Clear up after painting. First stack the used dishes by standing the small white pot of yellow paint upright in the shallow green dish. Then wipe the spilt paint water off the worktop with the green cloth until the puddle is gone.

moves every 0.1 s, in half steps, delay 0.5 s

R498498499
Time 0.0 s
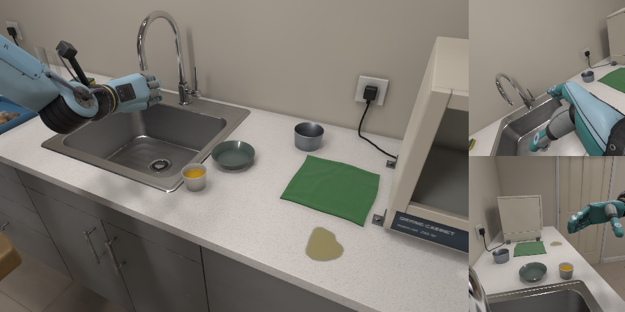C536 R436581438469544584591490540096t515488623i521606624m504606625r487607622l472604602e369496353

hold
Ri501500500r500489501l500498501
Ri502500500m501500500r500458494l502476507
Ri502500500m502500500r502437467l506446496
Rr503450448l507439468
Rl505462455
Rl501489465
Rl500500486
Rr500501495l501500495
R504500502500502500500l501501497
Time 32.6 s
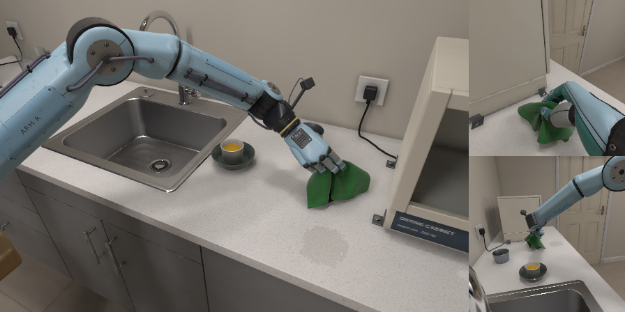C536 R561625417564576514528493404000t522551620i523565627m506549621r490543556l478542551e442547398

R498510499500498500500
hold
hold
hold
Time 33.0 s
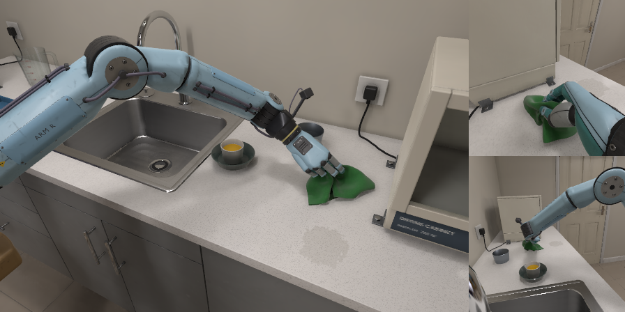C536 R563635424564575516532493405000t522551620i523565627m506549621r490543556l478542551e444555403

hold
Rt500529481
Rt498517489i498479492m500497497r500499502l500499501
Rt495492501i500495497m500512502r500499504l501499502
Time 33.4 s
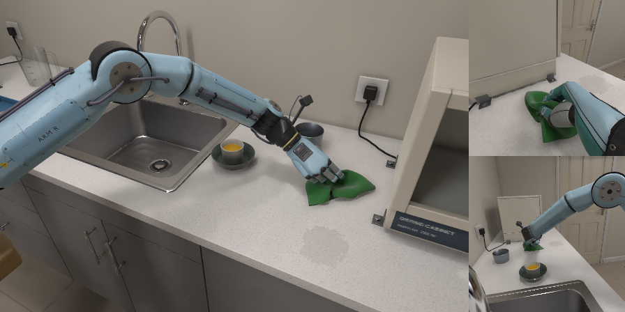C536 R564639424564575517533493406000t522551620i523565627m506549621r490543556l478542551e445557404

Rt493473504i500507499m501522504r500497507l501498507
Rt492469504i499509499m501524505r500498508l500498505
Rt492470502i499509499m501521503r500499505l500499503
Rt498489500i499505499m500513501r500500502l500500502
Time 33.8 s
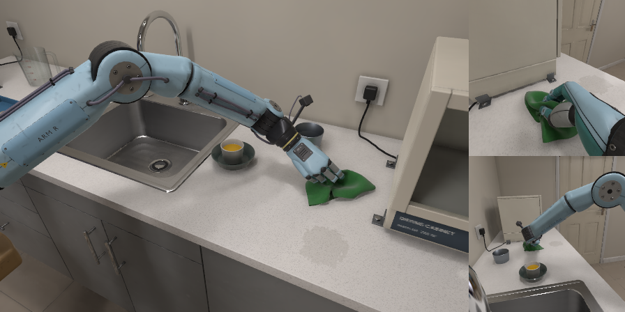C536 R564639424564575517533493406000t522551620i523565627m506549621r490543556l478542551e445557404

Rt500499500r500500501
Rt501501501i499503500m500506500r500500501
R496488498t501499501i500503501m500501500l500500501
R495476497t500497501m500498500
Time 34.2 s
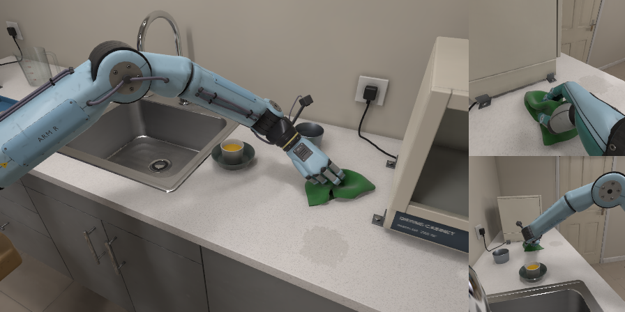C536 R564639424564575517533493406024t517530624i524570626m506567625r490540563l479540557e445557404

R491460496t500494500i501504500m500500499
R486446496t500498500i501501500m500499500
R480438495t500495500i500504500m500503500
R476432495t500499500i500501500m500501500
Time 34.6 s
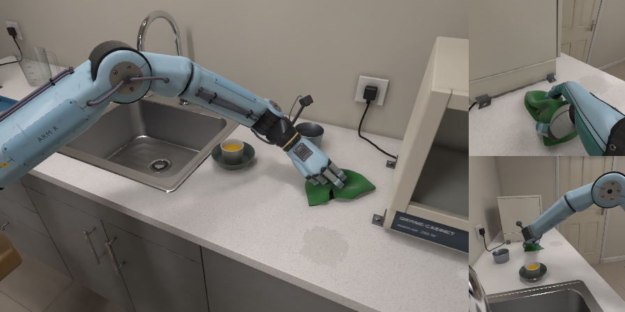C536 R564639424564575517533493406044t515519624i523575625m506581626r490540566l478539558e445557404

R466426493t500496500i500504500m500504500
R458418491t500499500i500501500m500501500
R452416489t500495500i500504500m500504500
R453424487t500498500i500501500m500501500
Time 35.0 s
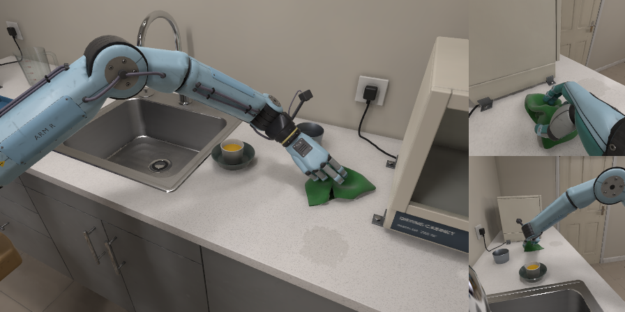C536 R563635423564575517533493406051t515514625i524580625m506580625r490540566l478539559e444554403

R462438487t500495500i500505500m500504500
R472456489t500493500i500507500m500506500
R483472494t501490500i500510500m500510500
Rt501489500i500510500m500511500
